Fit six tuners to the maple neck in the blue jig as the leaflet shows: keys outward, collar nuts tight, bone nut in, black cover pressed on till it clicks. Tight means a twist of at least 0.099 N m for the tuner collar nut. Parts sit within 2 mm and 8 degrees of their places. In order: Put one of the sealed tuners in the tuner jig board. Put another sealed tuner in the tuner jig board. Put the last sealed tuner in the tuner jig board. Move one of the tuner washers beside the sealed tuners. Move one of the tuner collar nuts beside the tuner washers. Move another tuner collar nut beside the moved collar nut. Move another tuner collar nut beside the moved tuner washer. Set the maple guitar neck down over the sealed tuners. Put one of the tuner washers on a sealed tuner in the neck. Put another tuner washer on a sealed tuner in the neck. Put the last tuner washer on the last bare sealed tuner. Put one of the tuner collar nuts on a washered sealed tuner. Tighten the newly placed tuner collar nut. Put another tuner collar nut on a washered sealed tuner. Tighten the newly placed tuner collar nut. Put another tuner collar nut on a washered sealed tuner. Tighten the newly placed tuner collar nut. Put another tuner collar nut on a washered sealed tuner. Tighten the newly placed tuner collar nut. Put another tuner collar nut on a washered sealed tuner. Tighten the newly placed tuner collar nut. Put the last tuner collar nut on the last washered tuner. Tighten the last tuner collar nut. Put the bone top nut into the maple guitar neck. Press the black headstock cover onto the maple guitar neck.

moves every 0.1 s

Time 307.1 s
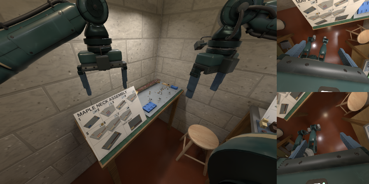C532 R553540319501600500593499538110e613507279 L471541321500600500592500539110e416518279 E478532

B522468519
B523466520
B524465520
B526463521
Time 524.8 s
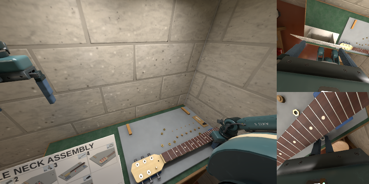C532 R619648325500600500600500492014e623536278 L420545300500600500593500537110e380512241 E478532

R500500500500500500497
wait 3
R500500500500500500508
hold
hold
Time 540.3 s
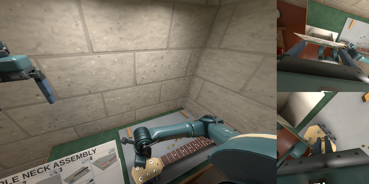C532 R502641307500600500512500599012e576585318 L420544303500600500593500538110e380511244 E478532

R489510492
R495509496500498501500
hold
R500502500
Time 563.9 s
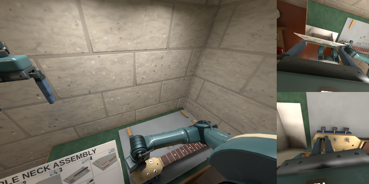C532 R499649305500600500587500549014e573591315 L420544303500600500593500538110e380511244 E478532

R499499500500542501490
R499499500500531501515
R499499500500509501507
R499500500500488500500e500499501
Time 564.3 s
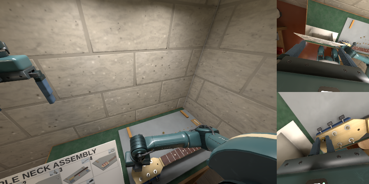C532 R499649305500600500600500509021e573594312 L420544303500600500593500538110e380511244 E478532

R501501500500469500500
R501501500501457500500
R501500500501452500500
R501500500501451499500
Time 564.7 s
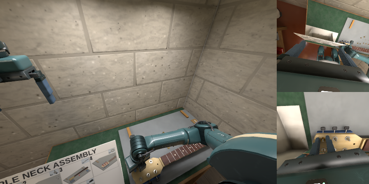C532 R499649305500600500581500559021e573590316 L420544303500600500593500538110e380511244 E478532

R501500500501460499500
R500500500500471500500
R500500500500484500500e500499501
hold
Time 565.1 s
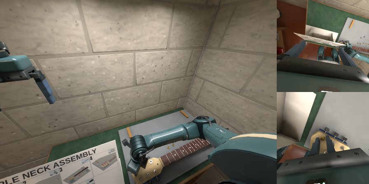C532 R499649305500600500547500588021e572587318 L420544303500600500593500538110e380511244 E478532

hold
hold
R500500499500508500479
R500500499499518500500
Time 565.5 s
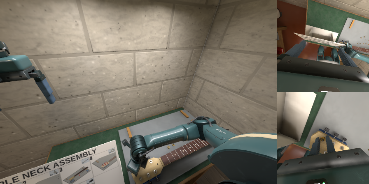C532 R499649305500600500550500587018e572587318 L420544303500600500593500538110e380511244 E478532

R500500500499532500500
R499500500499544500500
R499500500499549500500
R499500500499548501500
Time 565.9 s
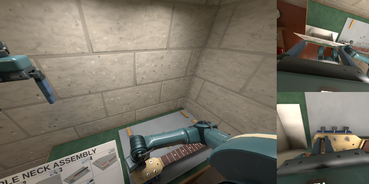C532 R500649305501600500588500547014e573591314 L420544303500600500593500538110e380511244 E478532

R499500500500540501500
R499499500500530501500
R499499500500516501500
R499500500499506500500
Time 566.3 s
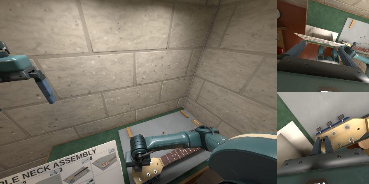C532 R500649305500600500600500505014e574595311 L420544303500600500593500538110e380511244 E478532

hold
hold
R499499500500500501514
R499499500500500501508
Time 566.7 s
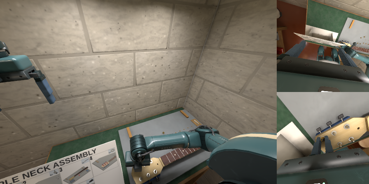C532 R499649305500600500600500503017e573595311 L420544303500600500593500538110e380511244 E478532

R500500500
hold
hold
hold
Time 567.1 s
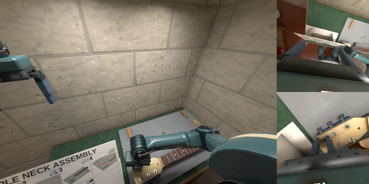C532 R499649305500600500600500503022e574595311 L420544303500600500593500538110e380511244 E478532

R500500500500508500478
R500500500500518500500
R499500500500528500500e499511489
R498500500499535500500
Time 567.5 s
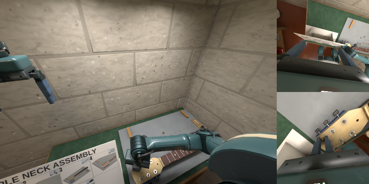C532 R500649305501600500597499474014e574597309 L420544303500600500593500538110e380511244 E478532

R498500500499532501500
R498500501500522501500
R499500501500511501500
hold
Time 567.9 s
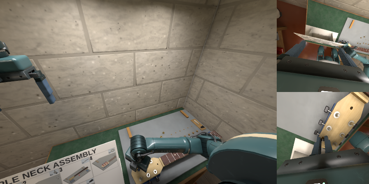C532 R500650305500600500586500449012e574600306 L420544303500600500593500538110e380511244 E478532

hold
R498500500501500500515
R498500500501500500510
R499500500500500500500
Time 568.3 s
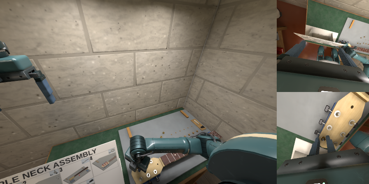C532 R499650305500600500586500449022e573600306 L420544303500600500593500538110e380511244 E478532

hold
hold
hold
R501500500500492500500
R501500500500482500503
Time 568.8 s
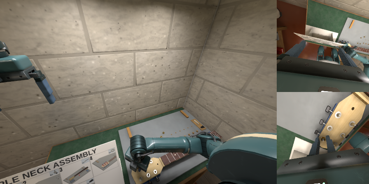C532 R499650305500600500589500455023e574600306 L420544303500600500593500538110e380511244 E478532

R500500500501467500500
R500500500501457500496
R501500500501451500500e500487513
R501500500501451500500
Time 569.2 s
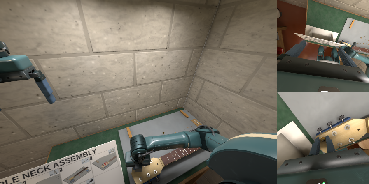C532 R499649305500600500599500515021e574595311 L420544303500600500593500538110e380511244 E478532

R500500499501460500500
R500500500500471500500
R500500500500485499500
hold
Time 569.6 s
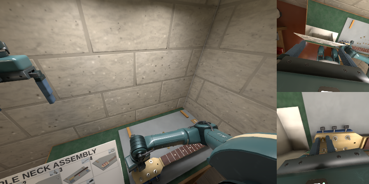C532 R499649305500600500587500549021e573591315 L420544303500600500593500538110e380511244 E478532

R500500500500499500500
hold
hold
R500500500500509500479
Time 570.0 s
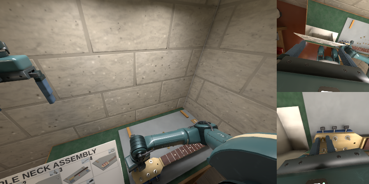C532 R499649305500600500588500548021e573591315 L420544303500600500593500538110e380511244 E478532

R500500500500518500500
R500500500499529500500
R499500500499535500500
R499500500499532500500
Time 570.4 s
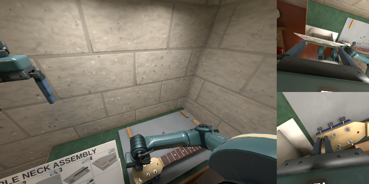C532 R500649305501600500600499508012e573594312 L420544303500600500593500538110e380511244 E478532

R499499500500522501500
R499499500500512501500
hold
hold
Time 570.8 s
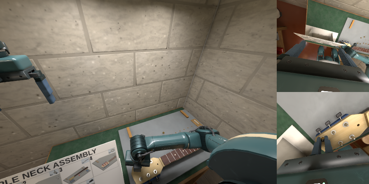C532 R500649305500600500600500494012e574595311 L420544303500600500593500538110e380511244 E478532

R499500500500500501515
R499500500500500501510e500503497
hold
R500500499
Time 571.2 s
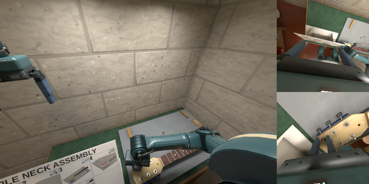C532 R499649305500600500600500494022e574596310 L420544303500600500593500538110e380511244 E478532

hold
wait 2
R500494500
R502487501
R508481505
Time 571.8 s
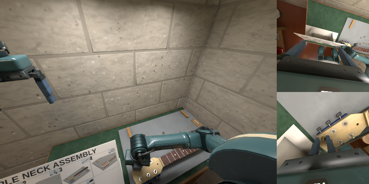C532 R500647305500600500600500494022e574595311 L420544303500600500593500538110e380511244 E478532

R516478509
R528482517500500499500
R539488523
R546495527
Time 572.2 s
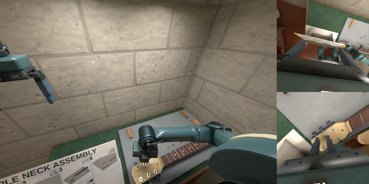C532 R510639311500600500600500494022e585587312 L420544303500600500593500538110e380511244 E478532

R548499528
R548503528
R547506528500501500500
R546510528
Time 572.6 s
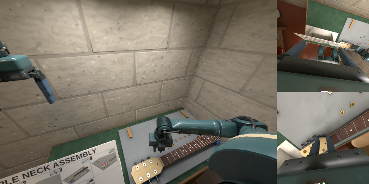C532 R530640323500600500600500493022e602574306 L420544303500600500593500538110e380511244 E478532

R544513527
R538517523
R531519519
R522521513
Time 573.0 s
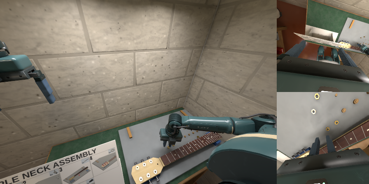C532 R546646332500600500600500493022e610567301 L420544303500600500593500538110e380511244 E478532

R514520508
R507517504
R503512501
R500506500
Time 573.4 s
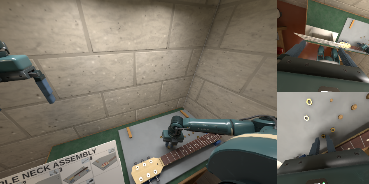C532 R551653335500600500600500493022e610568301 L420544303500600500593500538110e380511244 E478532

hold
hold
hold
R500501500500501500503
R500503501500502500500
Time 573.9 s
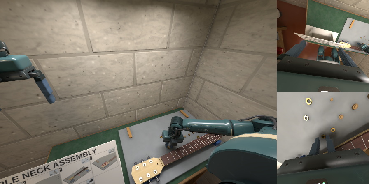C532 R550654335500600500600500493025e610569301 L420544303500600500593500538110e380511244 E478532

R500505501500502500496
R501506501500503500500
R501506500
R501506500500502500500
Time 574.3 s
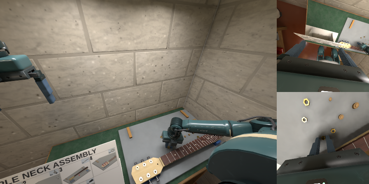C532 R551656335500600500599500489021e609570301 L420544303500600500593500538110e380511244 E478532

R500506500
R500506500
R500506500
R500506500
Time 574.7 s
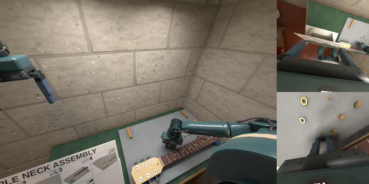C532 R551658335500600500599500488021e609571301 L420544303500600500593500538110e380511244 E478532

R500500500
hold
hold
hold
hold
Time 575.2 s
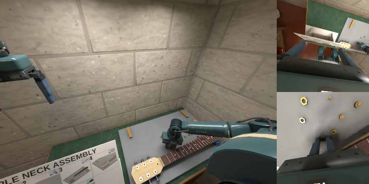C532 R551658335500600500599500488021e609571301 L420544303500600500593500538110e380511244 E478532

hold
R500500501500500500488
hold
hold
R499500500500500500495
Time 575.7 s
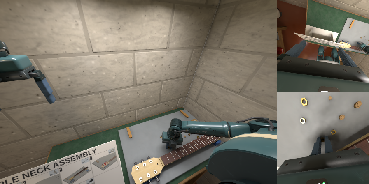C532 R551658335500600500599500488013e609571301 L420544303500600500593500538110e380511244 E478532

hold
hold
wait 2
R500494500
R499487499500499500500
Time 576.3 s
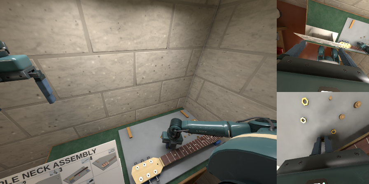C532 R551657335500600500599500488012e609571301 L420544303500600500593500538110e380511244 E478532

R494478496500494500500
R487473491500486500500
R477471485500475500500
R467473479500466500500
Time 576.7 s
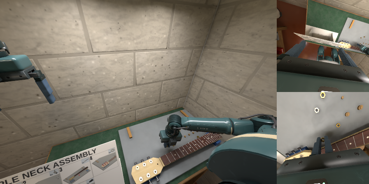C532 R543646330500600500599500514012e609568302 L420544303500600500593500538110e380511244 E478532

R460479474501458499500
R456484471501454500500
R454489470501452500500
R455493471500453500500
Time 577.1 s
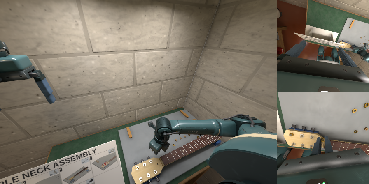C532 R525640319500600500569500572012e600575308 L420544303500600500593500538110e380511244 E478532

R460498474500457500500
R464502477500463500500
R471506482501470500500
R479509487501478500500
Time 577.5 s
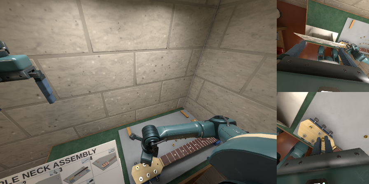C532 R511641310500600500525500597012e586582315 L420544303500600500593500538110e380511244 E478532

R488510492500487501500
R495509496
R499506499500498500500
R500502500
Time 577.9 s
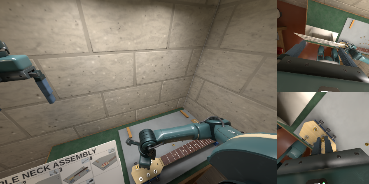C532 R508644308500600500517500599012e583585315 L420544303500600500593500538110e380511244 E478532

R500500500500500500500
hold
hold
R500502500
R500504500
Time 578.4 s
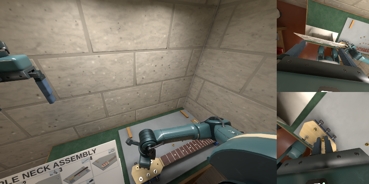C532 R508644309500600500517500599012e583585315 L420544303500600500593500538110e380511244 E478532

R500506499
R500506499
R500505500
R500505500
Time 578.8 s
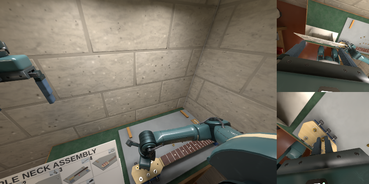C532 R509647308500600500517500599012e583585315 L420544303500600500593500538110e380511244 E478532

R500506500
R500505500
R500503500
hold
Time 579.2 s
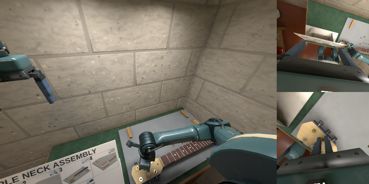C532 R509649308500600500517500599012e583586314 L420544303500600500593500538110e380511244 E478532

R500500500
hold
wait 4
R500500500500508500500
R499500500499519500500
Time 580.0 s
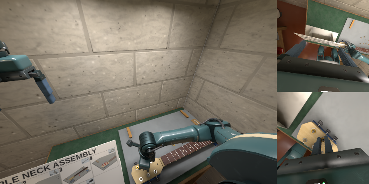C532 R509649309500600500525500597012e583586314 L420544303500600500593500538110e380511244 E478532

R499500500499535500500
R499500500499548500500
R499500499499554500500
R499500499499555500500
